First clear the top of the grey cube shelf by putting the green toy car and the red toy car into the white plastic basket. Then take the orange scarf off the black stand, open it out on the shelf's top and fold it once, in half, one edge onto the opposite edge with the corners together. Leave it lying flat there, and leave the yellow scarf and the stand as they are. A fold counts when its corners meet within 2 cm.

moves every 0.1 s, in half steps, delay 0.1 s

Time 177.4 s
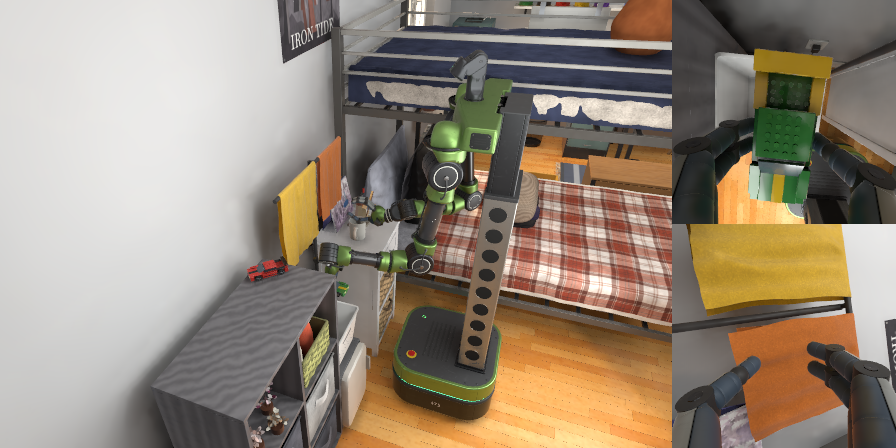C533 R512757682406469512530405496050t500466646i512533647m488533647e646767716 L486815622487599505537500593055t500536645i512464646m488463646e573768604

R503550500e499552498 L503550500e497552500
R503548500e499552498 L503548500e497552500
R503550500e499552498 L502548499t500467490i500530491m500530491e497552500
R501550502e499552498 L500548500e497552500
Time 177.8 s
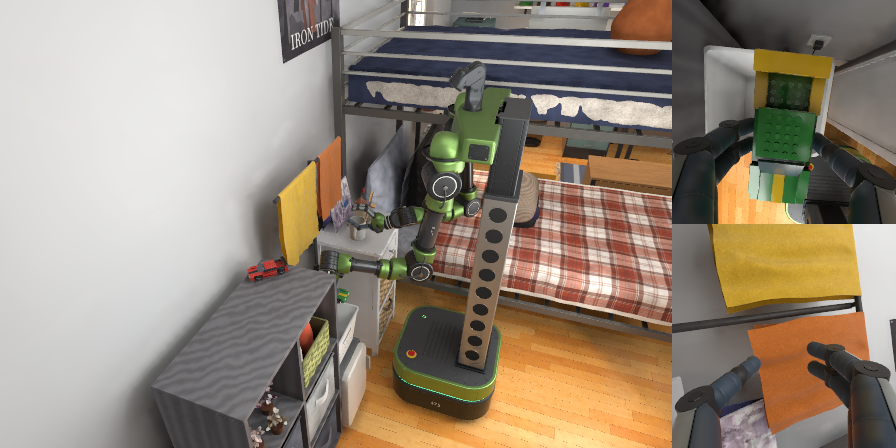C533 R512765682406469512530405496050t500466646i512533647m488533647e646776716 L487824622487599505538500593055t500536645i512464646m488463646e573777604

R500552500e499552498 L500550500e497552500
R500550500e499552498 L501550502e497552500
R502550499e499552498 L503550500e500552500
R503550500e500552500 L503548500e500552500
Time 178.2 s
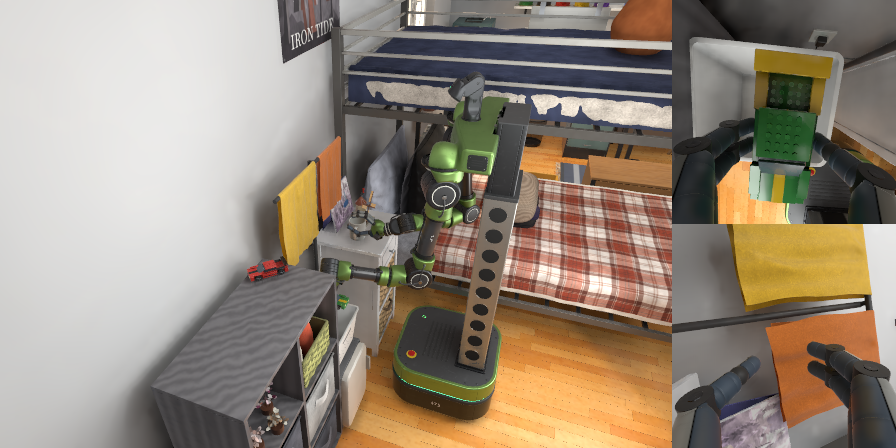C533 R512775682406469512530405496050t500466646i512533647m488533647e645785716 L486833622487599505538500593055t500536645i512464646m488464646e573786604

R503546500e500552500 L503544500e497552500
R503540500e499552498 L503540500e497552500
R503532500e497546500 L500532500e497544500
R503524500e499534498 L500524500e497532500
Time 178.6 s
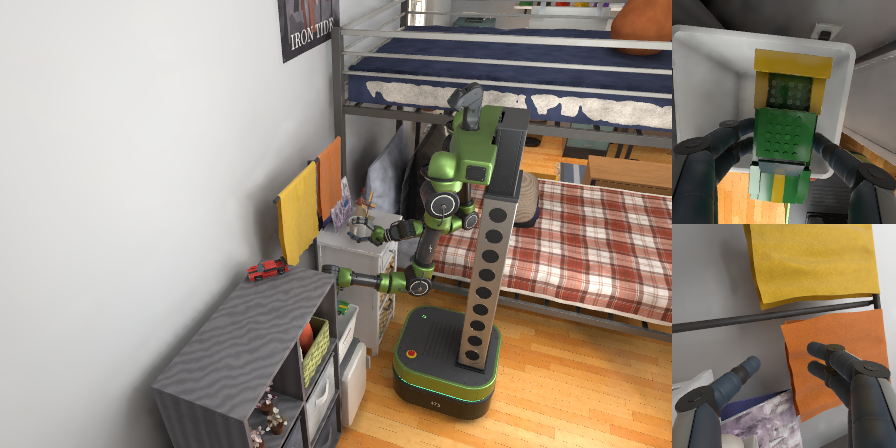C533 R512782682406469512530405496050t500466646i512533647m488533647e645794716 L487840622487599505537500593055t500536645i512464646m488464646e573795604

R503516500e499520498 L500514500e497520500
L503508500
hold
hold
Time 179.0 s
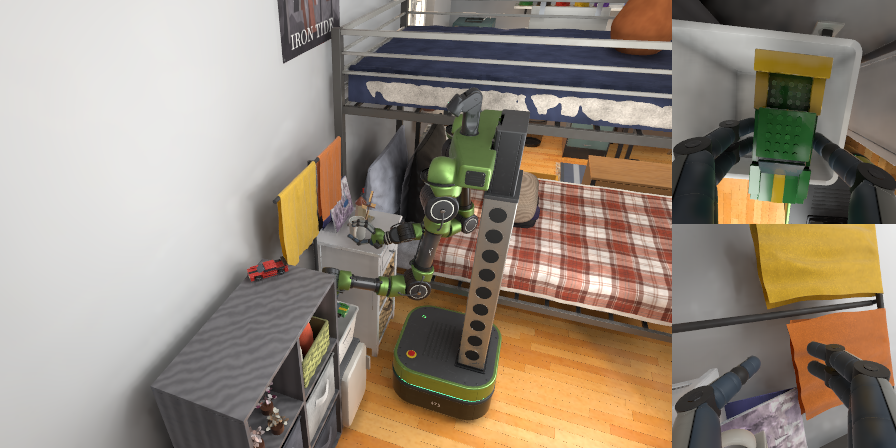C533 R512784682406469512530405496050t500466646i512533647m488533647e645797716 L486842622487599505537500593055t500536645i512464646m488464646e573798604

hold
L500510500
L500524503
L498544504500502500500
R500500500 L498564504
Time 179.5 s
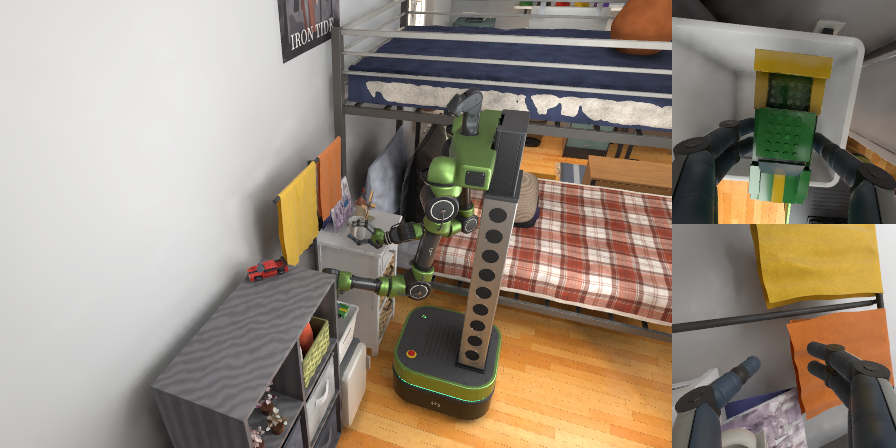C533 R512784682406469512530405496050t500466646i512533647m488533647e645797716 L486845622487599505538500593055t500536645i512464646m488464646e573798604

L497586505
L495604507
L494614508500500500500
L494618508
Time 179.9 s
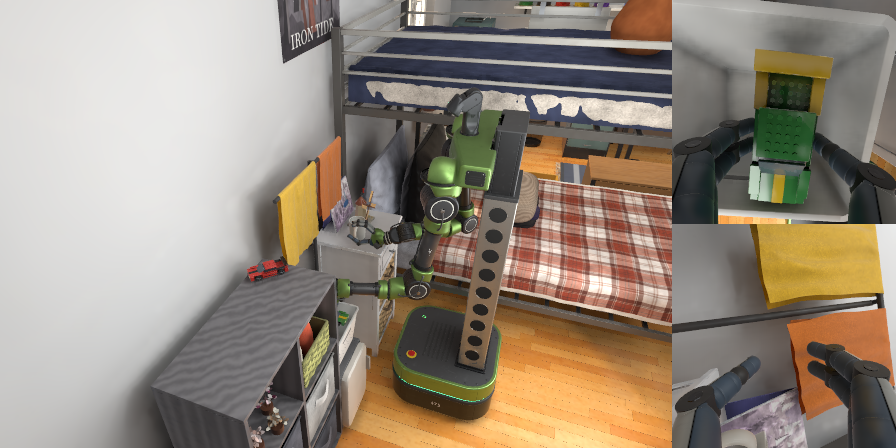C533 R512784682405469512530405496050t500466646i512533647m488533647e645797715 L485860623487599505538500592055t500536645i512464646m488464646e571797604

L495616507
L495610507
L497598505
L497584505
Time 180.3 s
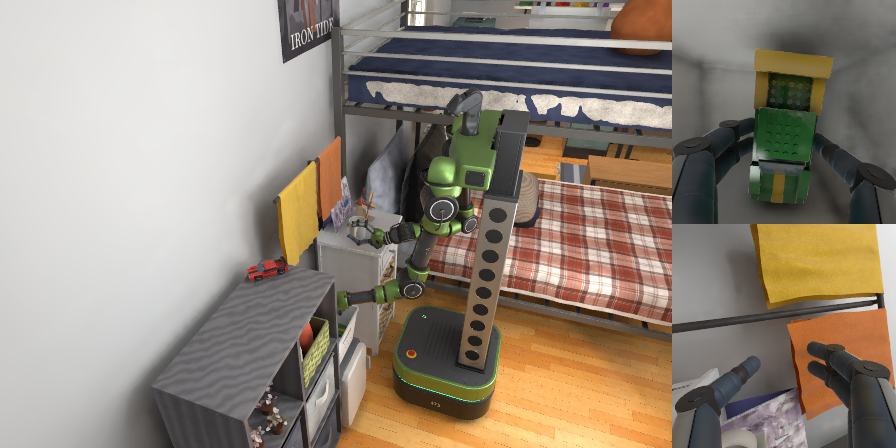C533 R512784682405469512530405496050t500466646i512533647m488533647e645797715 L484880625488599505538500592055t500536645i512464646m488464646e565796604

L500566506
L498548504
L500532503
L498520501
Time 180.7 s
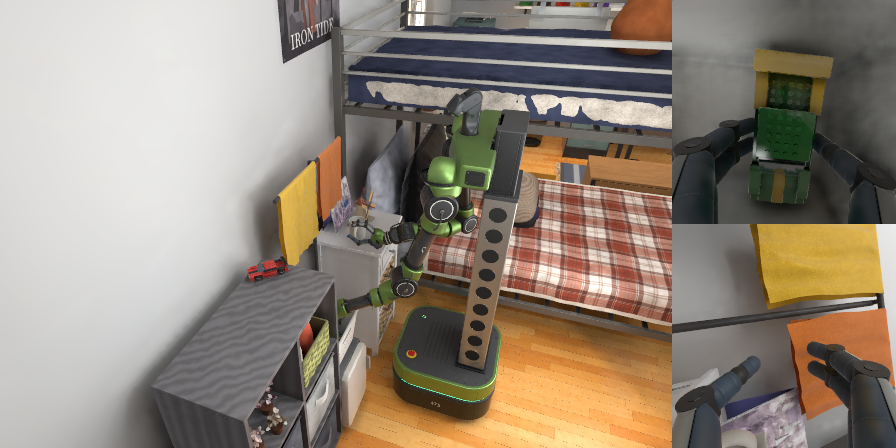C533 R512784682405469512530405496050t500466646i512533647m488533647e645797715 L483892625487599505538500592055t500536645i512464646m488464646e559794605

L501510502
hold
hold
hold
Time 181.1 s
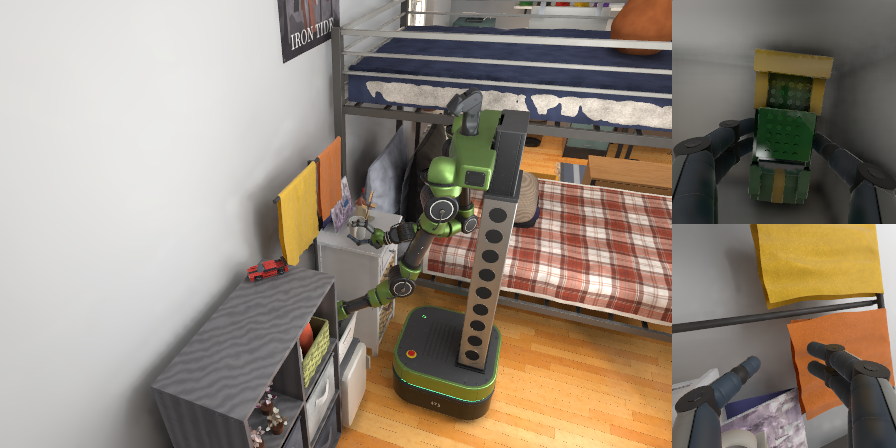C533 R512784682406469512530405496050t500466646i512533647m488533647e645797716 L483894626487599505538500592055t500536645i512464646m488464646e558794605

L500500500
L500502500
L500506500
L502508499
L503512500
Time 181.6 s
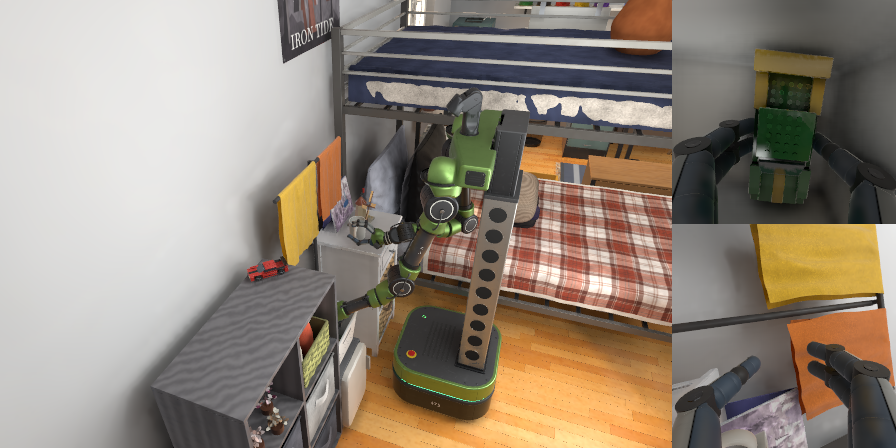C533 R512784682405469512530405496050t500466646i512533647m488533647e645797715 L483895626487599505538500592055t500536645i512464646m488464646e557794605

L502512499
L500512500
L500498500
hold
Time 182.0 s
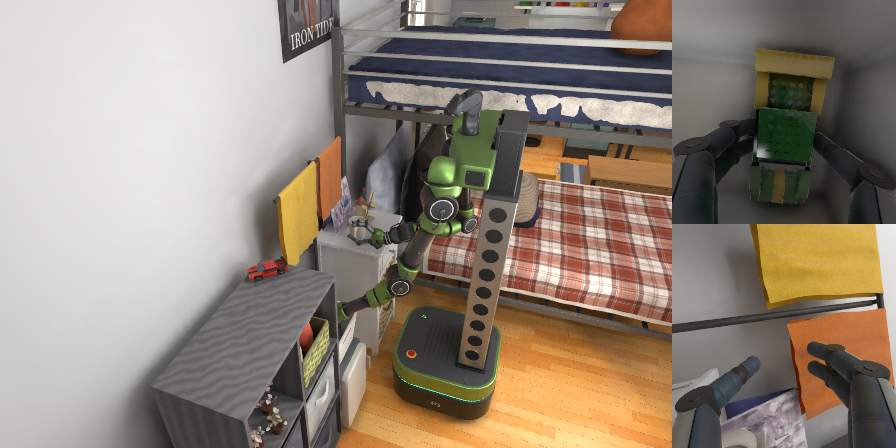C533 R512784682406469512530405496050t500466646i512533647m488533647e645797715 L483896626487599505538500592055t500536645i512465646m488464646e555793605

hold
hold
hold
hold
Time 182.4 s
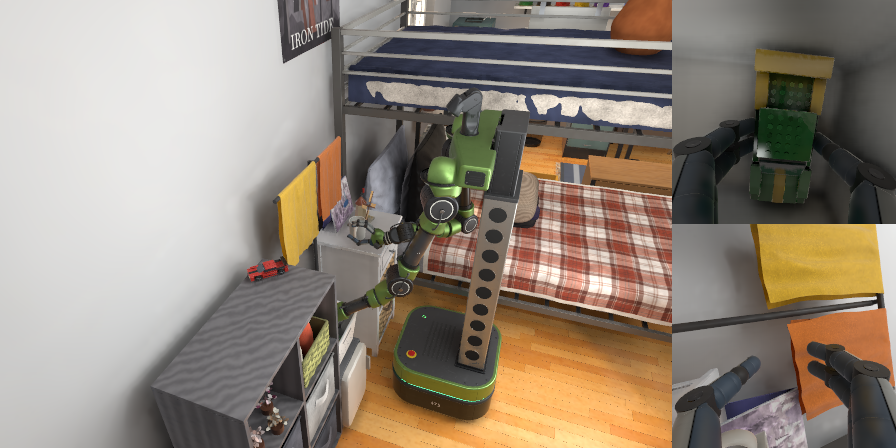C533 R512784682406469512530405496050t500466646i512533647m488533647e645797715 L483896626487599505538500592055t500536645i512465646m488464646e556793605

hold
Lt500476494i500520495m500521495
Lt500493499i500506499m500506499
Lt500501500i500499500m500499500
Lt500502500i500498500m500498500
Lt500503500i500497500m500497500
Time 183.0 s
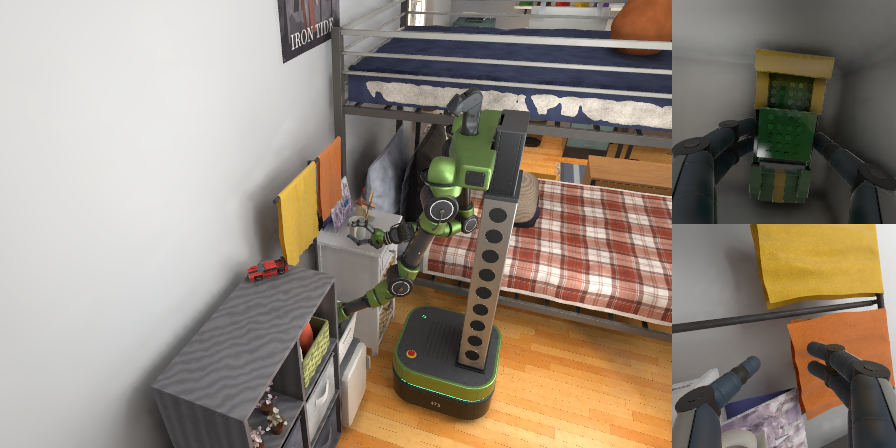C533 R512784682406469512530405496050t500466646i512533647m488533647e645797715 L483896626487599505538500592058t500539645i512463646m488463646e556793605

Lt500504500i500496500m500496500
Lt500505500i500496500m500496500
hold
Lt500503500
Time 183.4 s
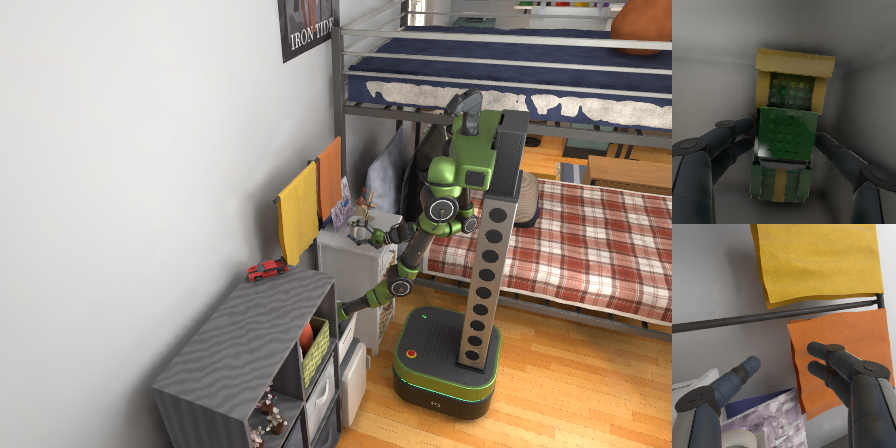C533 R512784682406469512530405496050t500466646i512533647m488533647e645797715 L483896626487599505538500592066t500543645i512459646m488459646e556793605

Lt500502500
hold
Li500499501
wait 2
Lt500500501
R503492500e500494500 L501492502e500494500
R503482500e500484500 L501482502e500482500
R503468500e500470500 L501468502t500499500e500468500
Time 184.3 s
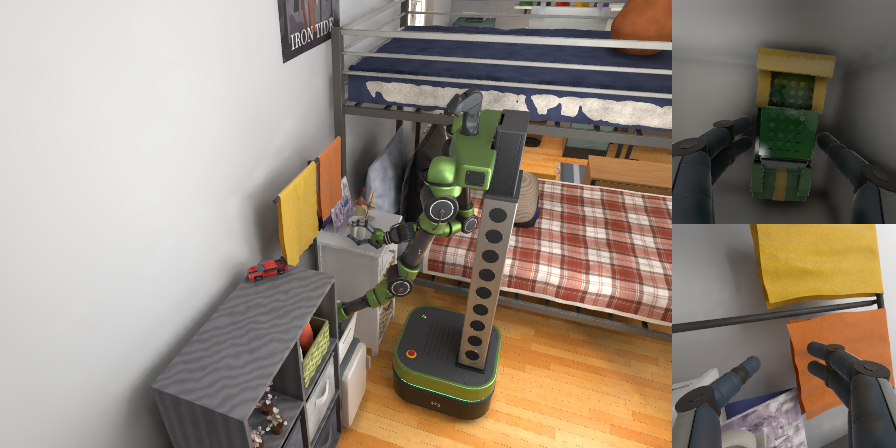C533 R512783682406469512530405496050t500466646i512533647m488533647e645796716 L483895626487599505538500592070t500545646i512457647m488458646e556793605

R503456500e499458498 L502456499e500456500
R501444502e499450498 L502444499e503452500
R500436500e499448498 L502436499e507450499
R500436500e497448497 L503436500e507450499
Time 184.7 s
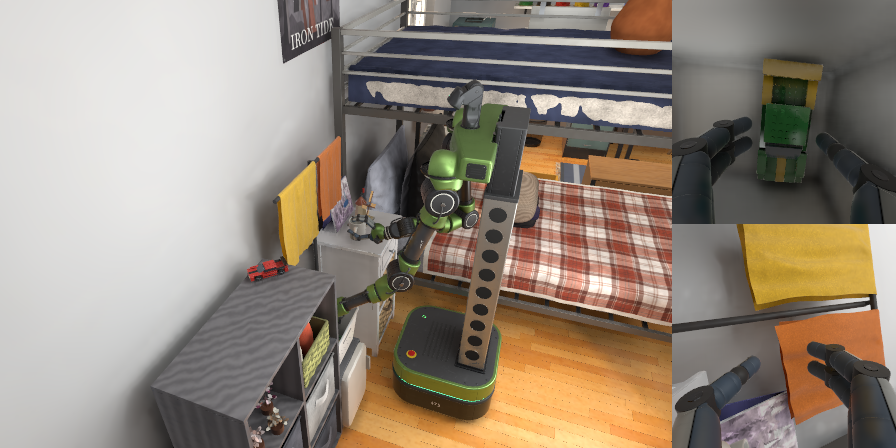C533 R512774682405469512530405496050t500466646i512533647m488533647e645788715 L483887626487599505538500592069t500544646i512457647m488458646e557785605

R503440500e499448498 L501440502e503448500
R503444500e500448500 L503444500e500448500
R503446500e500448500 L500446500e497446500
R503448500e500448500 L500448500e497446500
